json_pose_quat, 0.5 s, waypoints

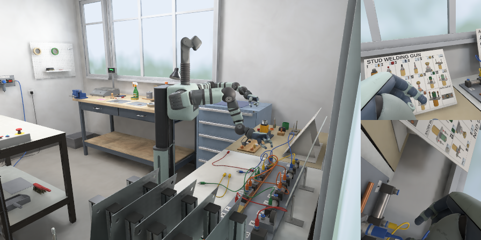R 607 -166 116, 48 -74 -47, 88 41 26, 12, tips 10 23 104, 12 58 105, 6 37 55, -8 36 49. L 502 291 267, 2 -75 -66, -97 16 -21, 16, tips 13 -19 104, 13 -60 105, 5 -36 62, -8 -33 56. Base. Camera 544 -1621 632, -30 92 -25, 95 31 -1
{"right": {"position": [0.607, -0.166, 0.116], "rotation": [0.486, 0.516, 0.683, -0.175], "gripper": 0.012, "thumb": [0.010, 0.023, 0.104], "index": [0.012, 0.058, 0.105], "middle": [0.006, 0.037, 0.055], "ring": [-0.008, 0.036, 0.049]}, "left": {"position": [0.502, 0.291, 0.267], "rotation": [0.242, 0.558, -0.721, 0.332], "gripper": 0.016, "thumb": [0.013, -0.019, 0.104], "index": [0.013, -0.060, 0.105], "middle": [0.005, -0.036, 0.062], "ring": [-0.008, -0.033, 0.056]}, "base": [0.000, 0.000, 0.000]}

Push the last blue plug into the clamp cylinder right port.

{"right": {"position": [0.585, -0.185, 0.242], "rotation": [0.349, 0.607, 0.714, 0.029], "gripper": 0.016, "thumb": [0.012, 0.019, 0.105], "index": [0.012, 0.060, 0.105], "middle": [0.005, 0.037, 0.061], "ring": [-0.008, 0.034, 0.055]}, "left": {"position": [0.536, 0.232, 0.237], "rotation": [0.315, 0.486, -0.793, 0.190], "middle": [0.005, -0.037, 0.062]}}
